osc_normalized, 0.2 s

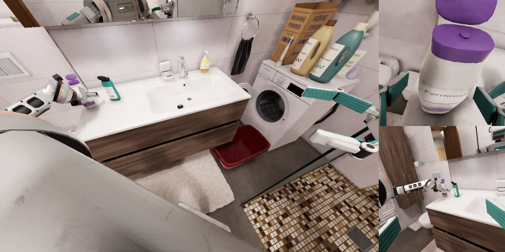R 413 -115 1185, 4 100 -7, 100 -4 -1, 144. L 442 855 906, 52 58 -63, 74 -67 0, 116. Head 24 49. Camera 122 32 1364, 60 27 -75, 41 -91 0

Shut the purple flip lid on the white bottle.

[0.000, 0.000, 0.000, 0.000, 0.000, 0.000, -1.00, 0.003, 0.000, -0.003, 0.000, 0.000, 0.000, -0.61, 0.000, 0.000]
